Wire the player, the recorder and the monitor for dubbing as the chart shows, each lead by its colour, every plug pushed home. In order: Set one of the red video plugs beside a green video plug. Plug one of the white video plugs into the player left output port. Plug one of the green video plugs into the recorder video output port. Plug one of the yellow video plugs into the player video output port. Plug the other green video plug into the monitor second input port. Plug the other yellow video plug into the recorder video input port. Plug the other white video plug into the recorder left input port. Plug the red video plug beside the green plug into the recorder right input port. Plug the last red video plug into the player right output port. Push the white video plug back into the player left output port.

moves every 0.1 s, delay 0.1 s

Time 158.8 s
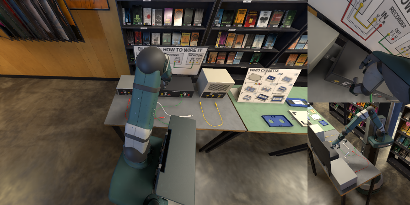C551 R528658420500600500533500594019t517523607i517570608m507544574e500549328 E425552

R499500500 B508500467
B512500454
R501500500 B515499443
R501500500 B517499434
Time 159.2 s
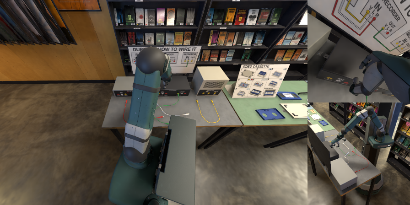C551 R527658421500600500533500594019t517523607i517570608m507544574e499549328 E425552

B519499427
B521499423
B522498419
R500500500 B522498418
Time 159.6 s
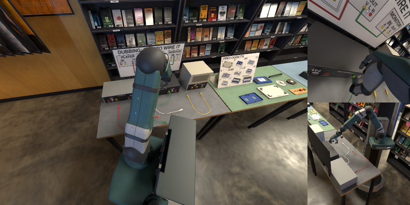C551 R528658421500600500533500594019t517523607i517570608m507544574e499549328 E425552

B521498420
B520499426
B518499432
B516499439
